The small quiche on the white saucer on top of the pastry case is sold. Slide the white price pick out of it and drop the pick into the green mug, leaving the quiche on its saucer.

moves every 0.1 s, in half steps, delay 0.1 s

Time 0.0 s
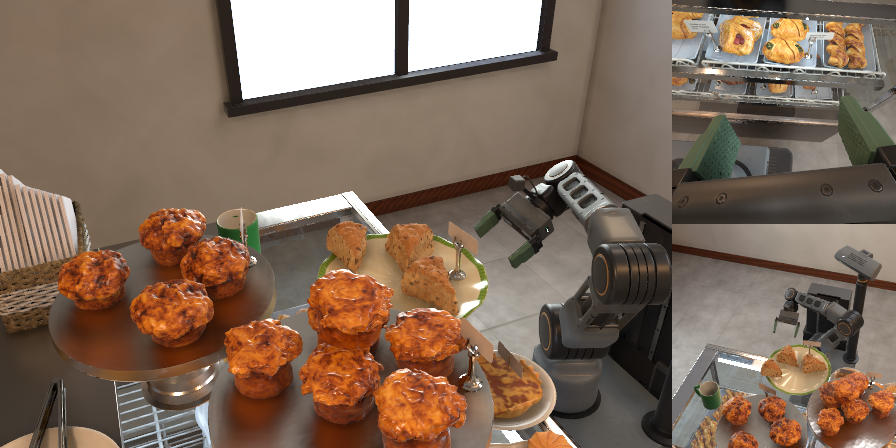C531 R570677518422553466450483585094e606646451

hold
R495492496501494498500
R487480489499482497500
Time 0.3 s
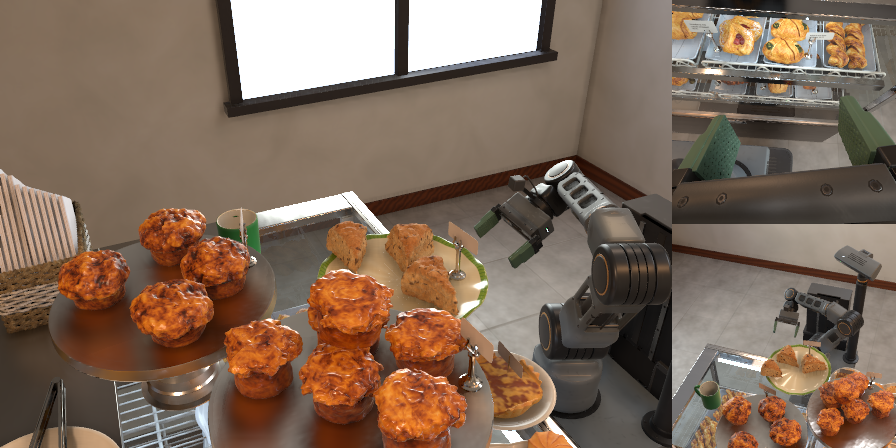C531 R570676518423553465449483584094e607646451

R476462477496466494500
R467446467495452490500
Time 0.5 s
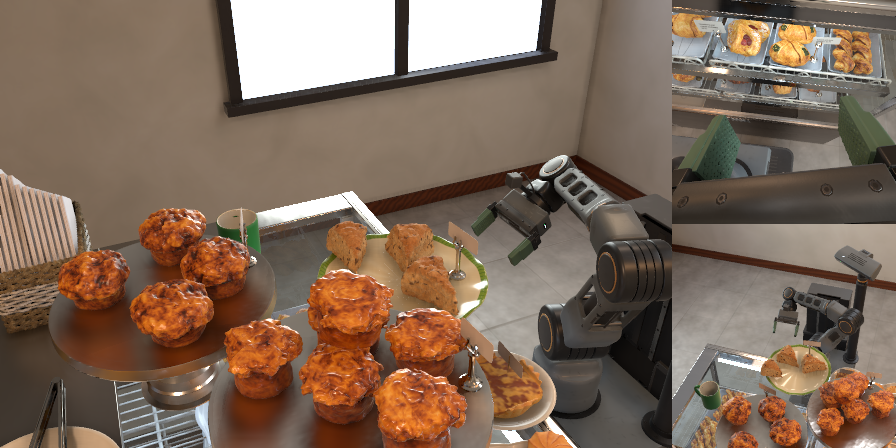C531 R567673516428554456440485578094e611644454

R460432456498444487500
R458424447502440484500
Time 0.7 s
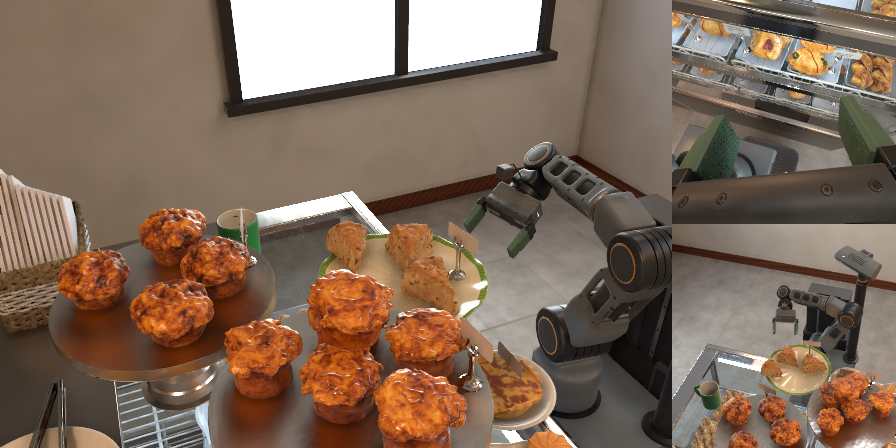C531 R563666511442557442425489565094e618642460

R459422436507442486500
R463424431515448488500
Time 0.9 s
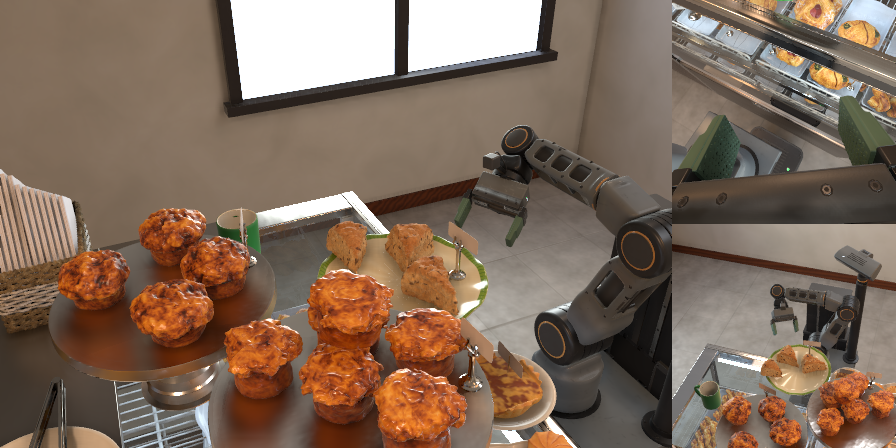C531 R559658505459562433412492547094e624639468

R473428422519454494500
R486432414520458497460
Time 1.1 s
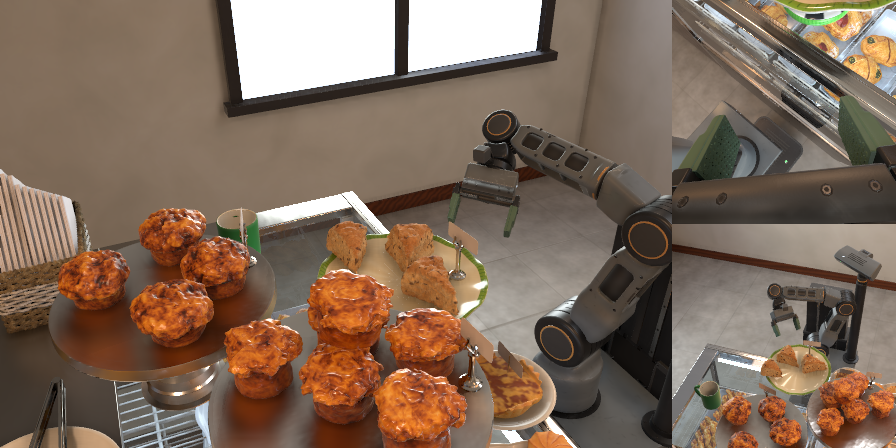C531 R556650497472568432405492531094e628638474

R501440407518462498460
R514446401515462501460
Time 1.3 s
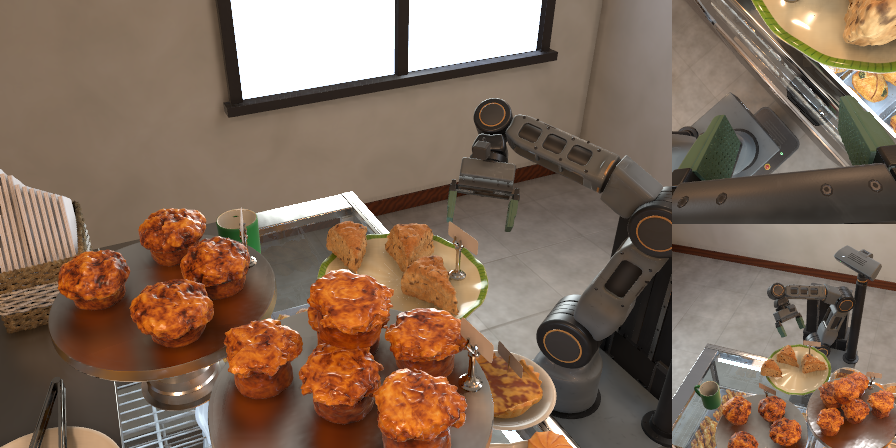C531 R556644488483573434402492516094e631638479

R525458401510464501500
R533468397509466503500
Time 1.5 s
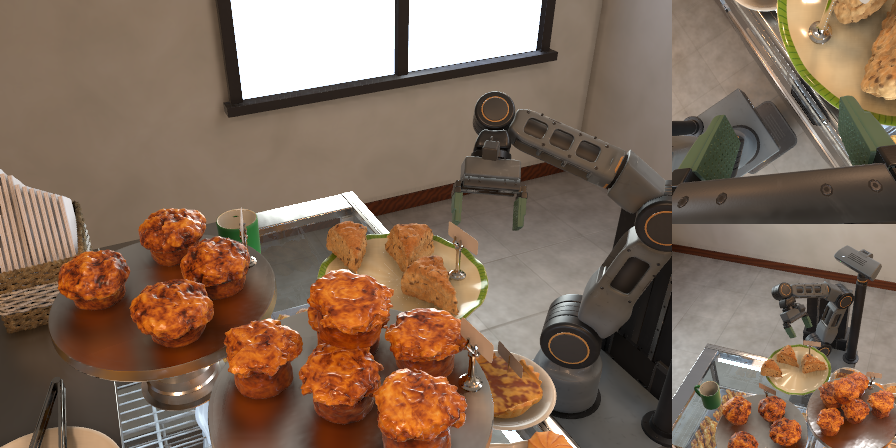C531 R558639477491576435400491503085e634638484

R537480396508468507460
R542488394507468511460
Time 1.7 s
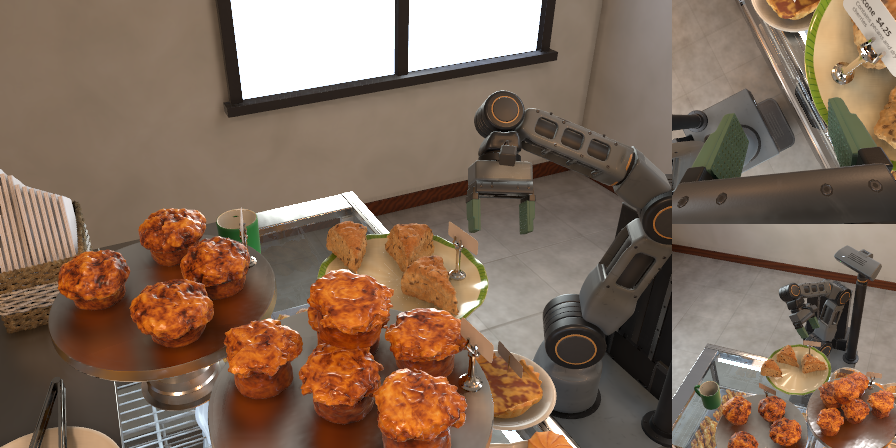C531 R562637467497578438401489491067e637639491

R546496395504470512460
R543504397502472511460
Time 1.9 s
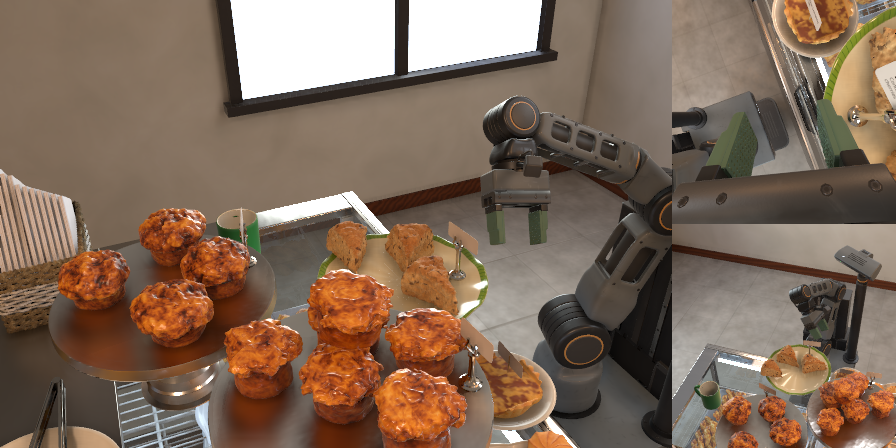C531 R566637456500580439403485480049e638639499

R536514394500474506466
R524522392503478499500
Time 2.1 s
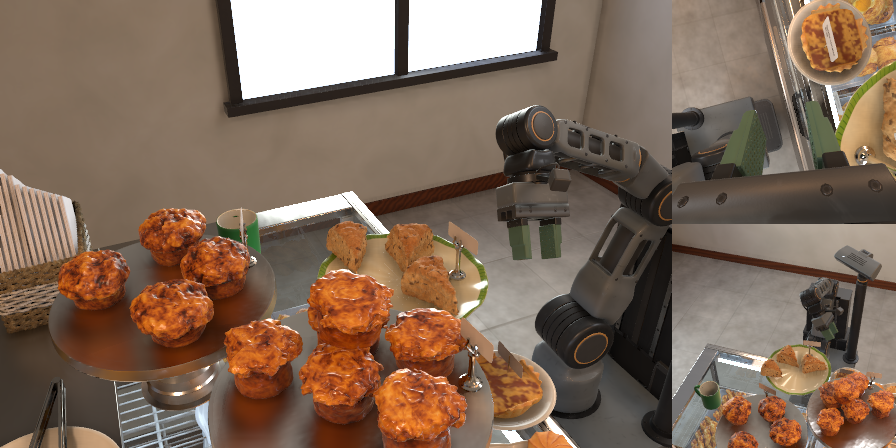C531 R571638445504580440406482470031e635639507

R508532401503486491500
R494538411506492483500
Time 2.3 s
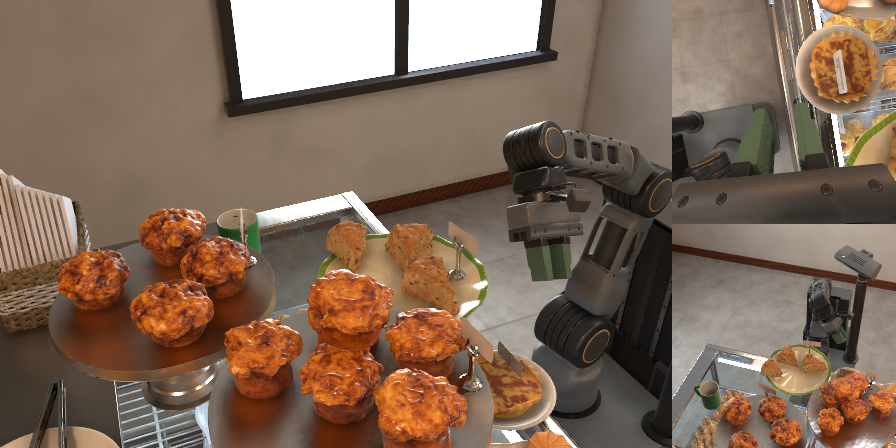C531 R572641435510581442408486465015e628637509

R483536434506500479500
R480528455503504480500
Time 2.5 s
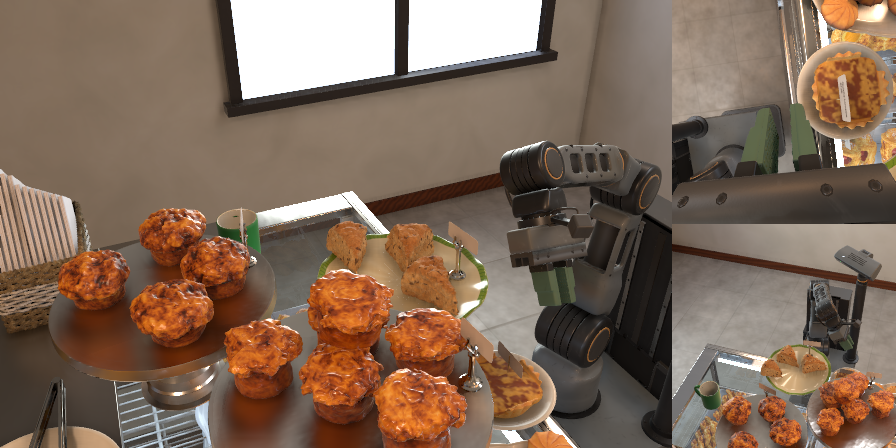C531 R570645427516582445407494464015e622635506

R485516476501504485500
R494506492
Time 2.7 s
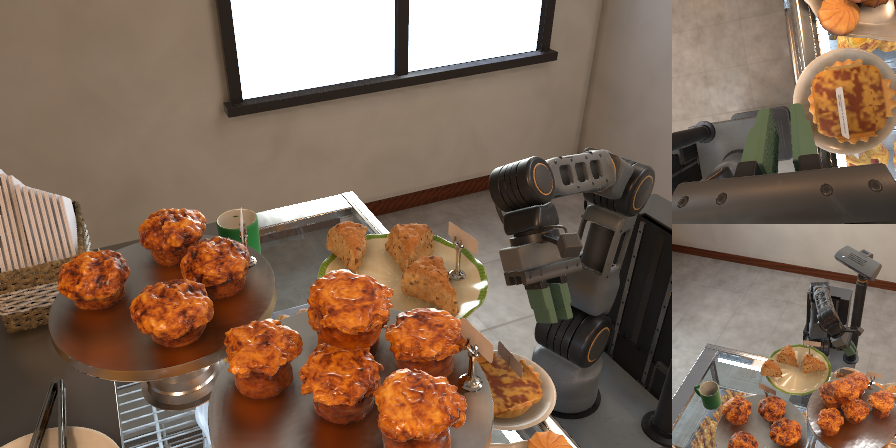C531 R569647424520581445406499465015e619635504

R498502499
hold
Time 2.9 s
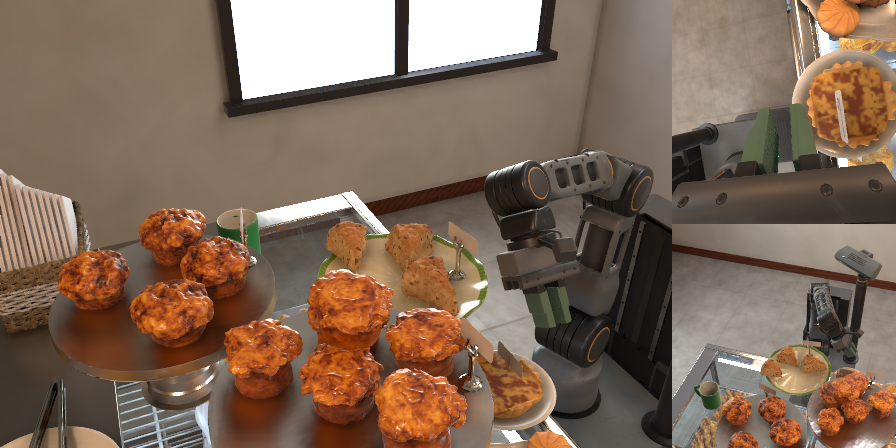C531 R569647424520581445406500465015e619634504

hold
R492502493
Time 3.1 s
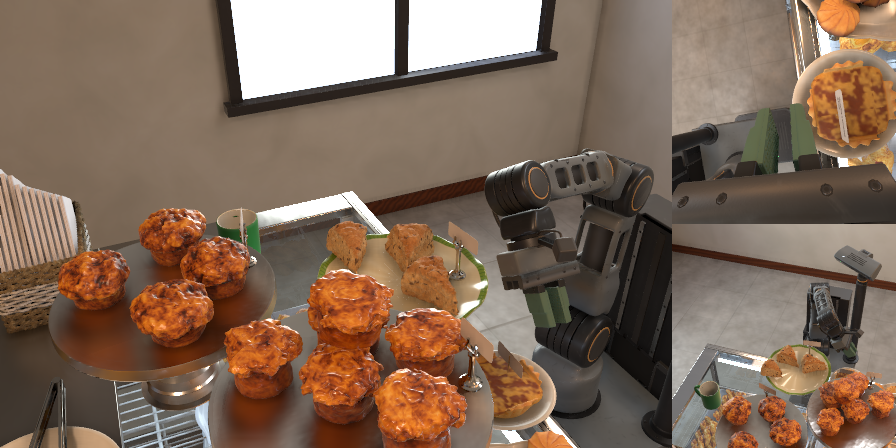C531 R569647424520581445406500465015e619634504

R479502482501500498500
R463504468501500496500
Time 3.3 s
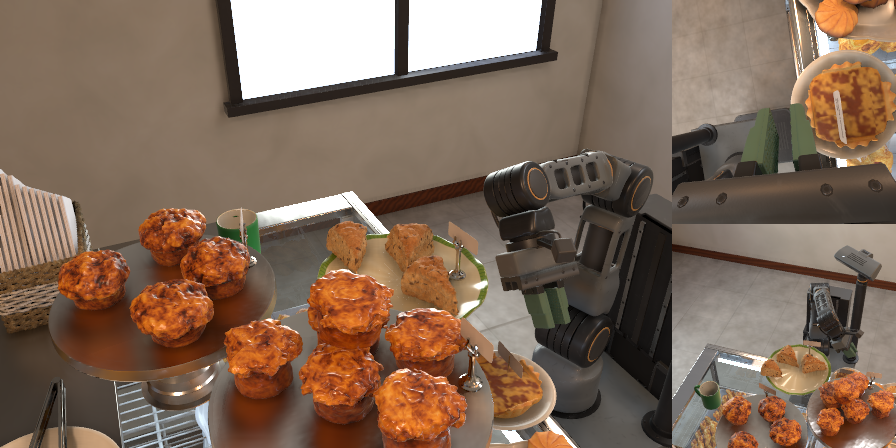C531 R567647422521581445406500465015e617634502

R450506456502500494500
R453512460
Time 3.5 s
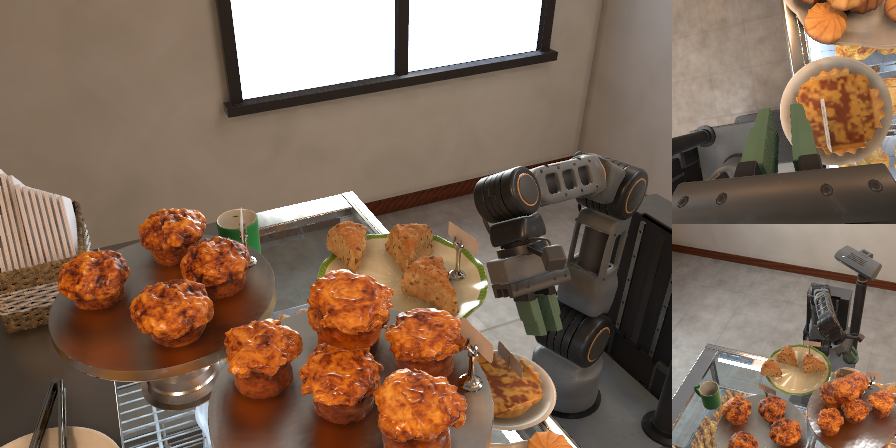C531 R562648418522581445406502465015e612633497

R463520468501500496500
R477526481
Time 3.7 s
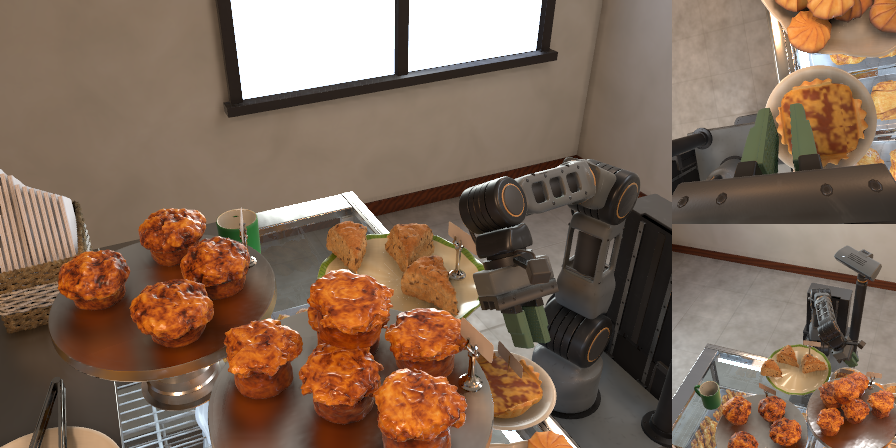C531 R558650414523581446406504465015e608633494

R489528490
R497528497
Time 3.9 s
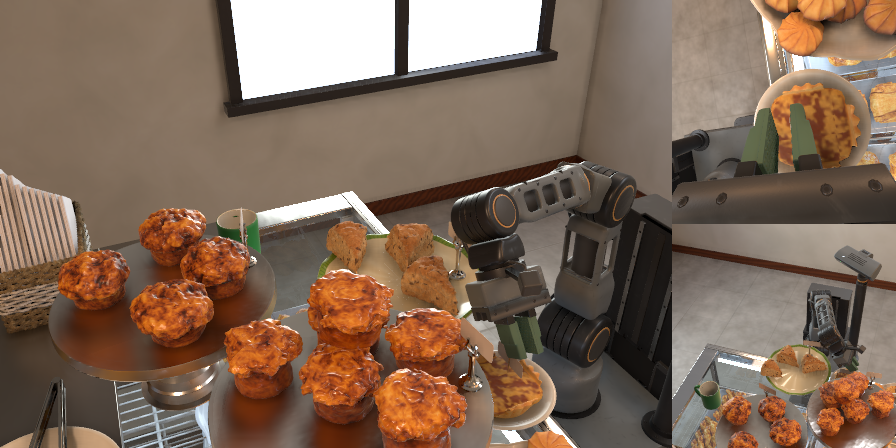C531 R556653413524581446406504465015e607633493

R500526500
R499520502
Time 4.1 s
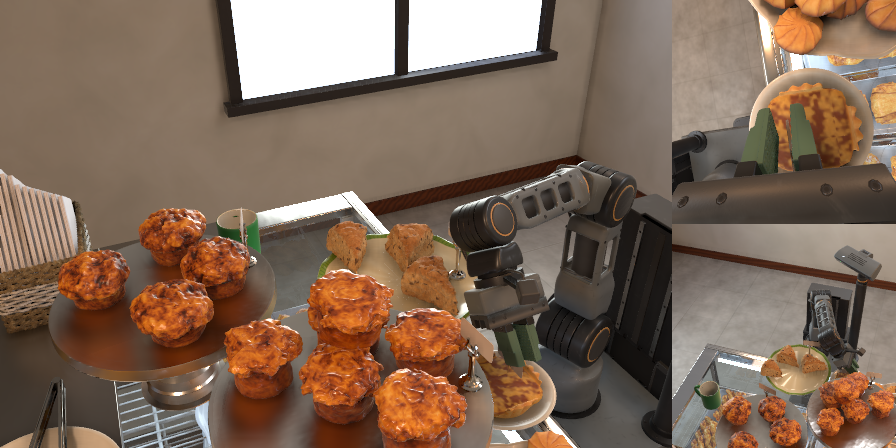C531 R556655413524581446406504465015e607633494

hold
hold
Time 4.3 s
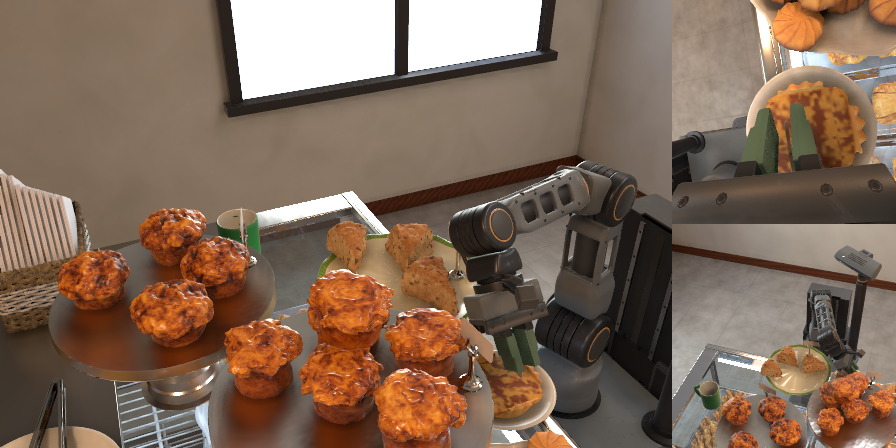C531 R556657413524581446406504465015e607633494

R500500500500500500497
hold
hold
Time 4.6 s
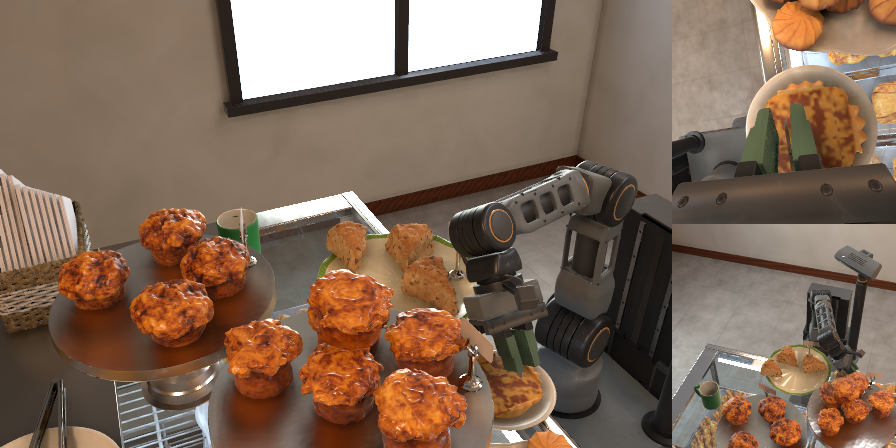C531 R556657413524581446406504465014e607633494

R500498500500500500497
R500498500500500500497
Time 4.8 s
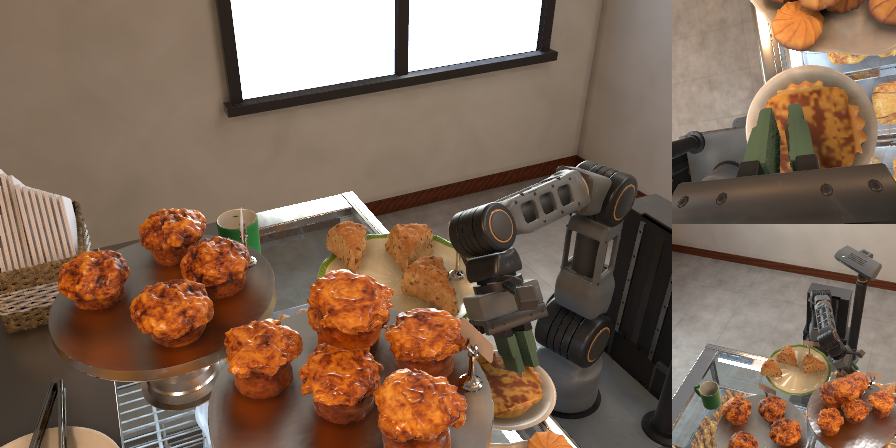C531 R556657413524581446406504465011e607633494

R500500500
R500500500500500500497
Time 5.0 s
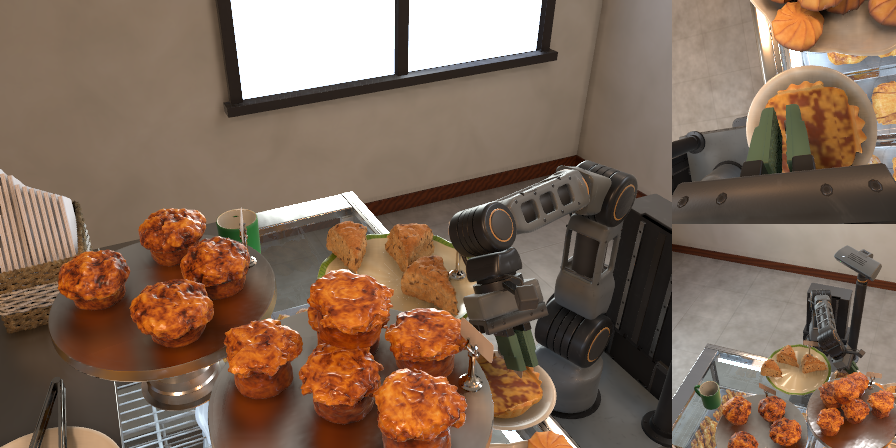C531 R556657413524581446406504465009e607633494

R500500500
R500500500500500500497
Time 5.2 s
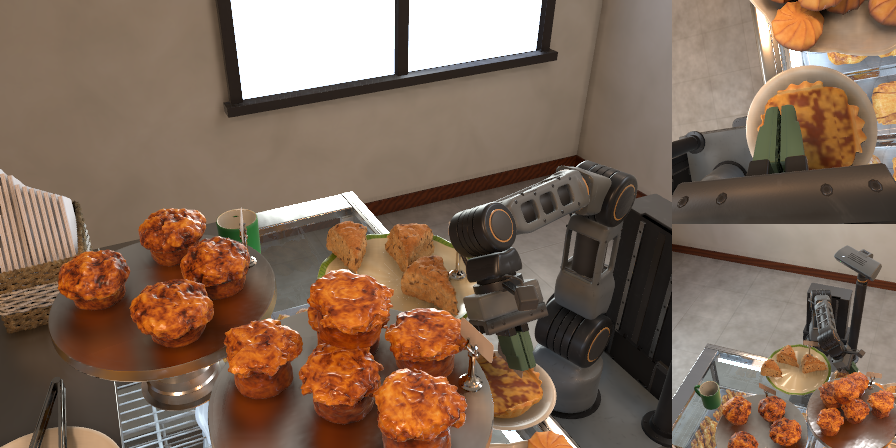C531 R556657413524581446406504465001e607633494

hold
hold
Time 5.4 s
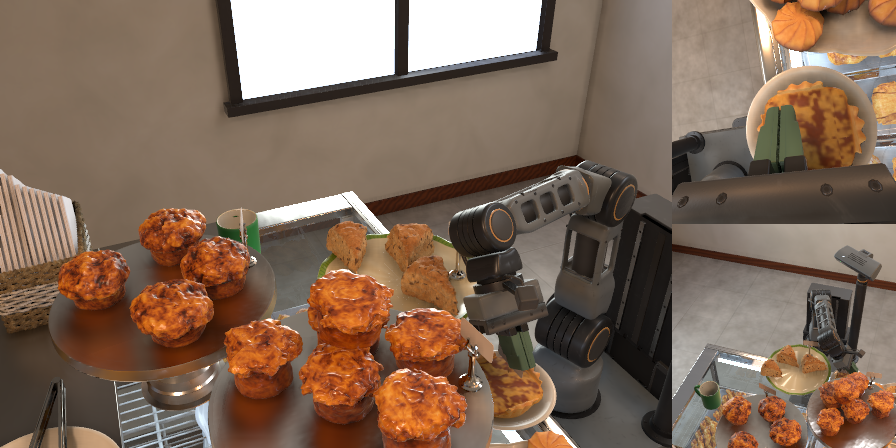C531 R556657413524581446406504465000e607633494

hold
R500500500
R500498500
R500496500
R500494500
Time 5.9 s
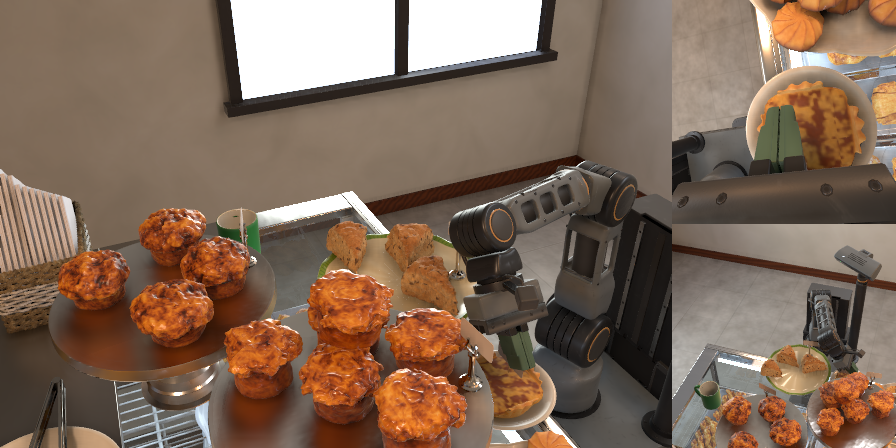C531 R556656413524581446406504465000e607633494

R500494500
R500494500
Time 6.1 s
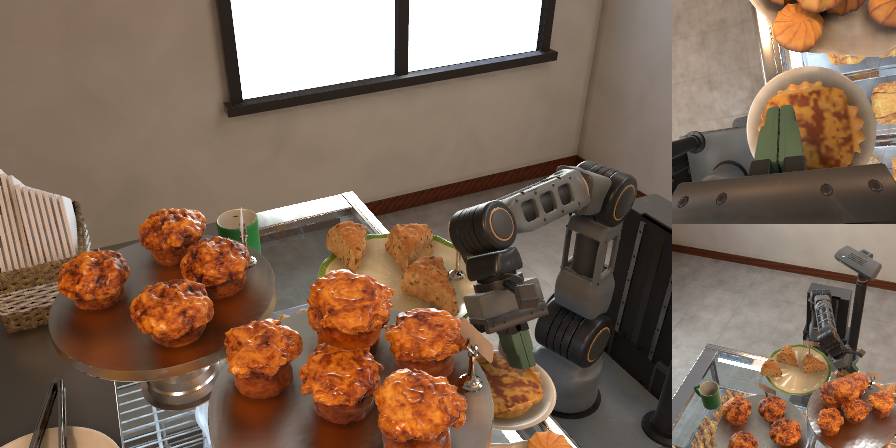C531 R556656413524581446406504465000e607633494

R500490500
R500486500
